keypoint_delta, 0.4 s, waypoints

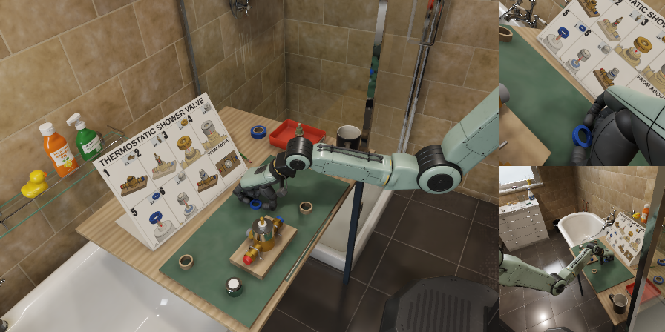R -52 861 814, -4 100 2, -91 -4 41, 23, tips 22 26 128, 22 85 130, 8 53 90, -13 49 80. Camera 1691, -6 65 76, 100 9 0

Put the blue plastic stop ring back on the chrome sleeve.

R500501500492500504506500497t500505500i500493500m500500500r500500500
